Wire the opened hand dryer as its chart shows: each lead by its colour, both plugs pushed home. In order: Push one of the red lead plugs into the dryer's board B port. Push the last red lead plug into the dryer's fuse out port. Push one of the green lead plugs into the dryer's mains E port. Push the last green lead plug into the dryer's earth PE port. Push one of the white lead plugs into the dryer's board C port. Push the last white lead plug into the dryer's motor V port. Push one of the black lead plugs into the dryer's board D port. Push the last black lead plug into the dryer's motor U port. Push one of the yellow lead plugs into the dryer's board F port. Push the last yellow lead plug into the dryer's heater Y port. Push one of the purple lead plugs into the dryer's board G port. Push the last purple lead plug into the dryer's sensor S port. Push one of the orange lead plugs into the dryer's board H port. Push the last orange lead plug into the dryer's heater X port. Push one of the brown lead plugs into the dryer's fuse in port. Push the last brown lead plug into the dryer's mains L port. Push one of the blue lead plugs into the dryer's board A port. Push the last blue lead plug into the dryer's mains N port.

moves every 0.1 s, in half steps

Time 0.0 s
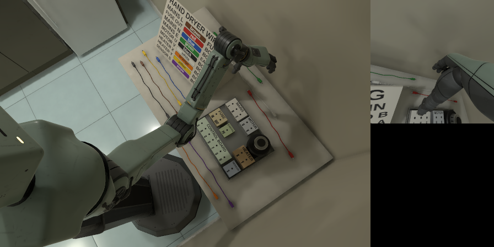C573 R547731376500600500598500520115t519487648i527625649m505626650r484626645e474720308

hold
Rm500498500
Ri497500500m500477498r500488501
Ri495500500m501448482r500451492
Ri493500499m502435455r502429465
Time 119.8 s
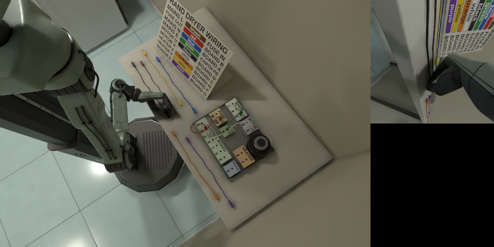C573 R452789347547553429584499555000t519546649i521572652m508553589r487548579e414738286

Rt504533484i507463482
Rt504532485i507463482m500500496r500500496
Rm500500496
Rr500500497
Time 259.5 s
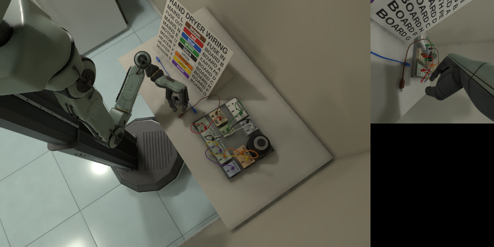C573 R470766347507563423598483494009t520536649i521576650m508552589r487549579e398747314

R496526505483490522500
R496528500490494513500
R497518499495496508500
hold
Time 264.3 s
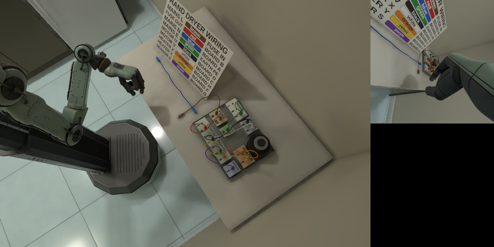C573 R424755363521580444598479506009t520536649i521576650m508552589r487549579e352748317

R554550474490532506500
R566556474489536509500
R579556475487536510500
R587552477486536511500
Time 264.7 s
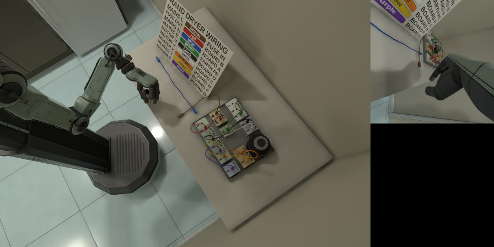C573 R436765358501576435597485483009t520536649i521576650m508552589r487549579e358749329

R586546480488534512500
R583540482491528512500
R582532480491526512500
R584522476491526515500
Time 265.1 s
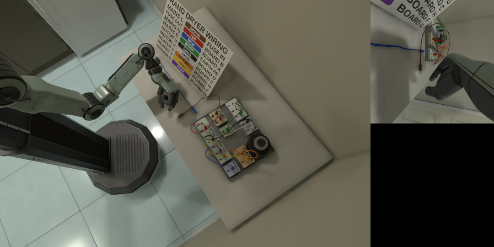C573 R456775352473568432591494459009t520536649i521576650m508552589r487549579e375745344

R582514478492522514500
R577510481494518513500
R557518486496512509500
R533532492498504504500
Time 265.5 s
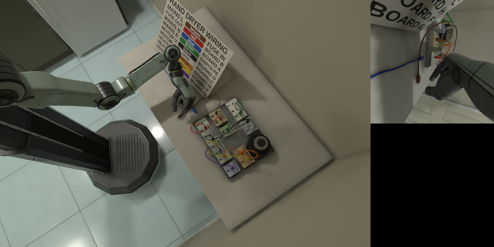C573 R469778349459562433585500448009t520536649i521576650m508552589r487549579e394738352

R513530494500500500500
hold
hold
hold
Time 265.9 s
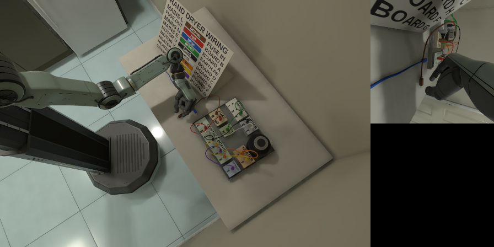C573 R471781348458561433585500447009t520536649i521576650m508552589r487549579e396737353

R501504502
R503518501
R503532501
R501532502
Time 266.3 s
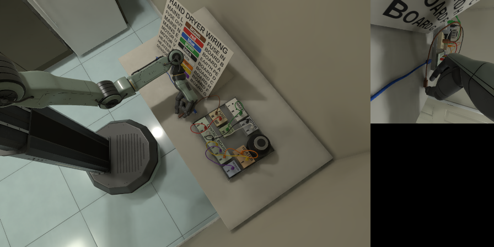C573 R471786348458561433585500447009t520536649i521576650m508552589r487549579e396736353

R501524502t500501500i500498500
R500514500t500505500i500495500
Ri500494500
Rt500504500i501494500
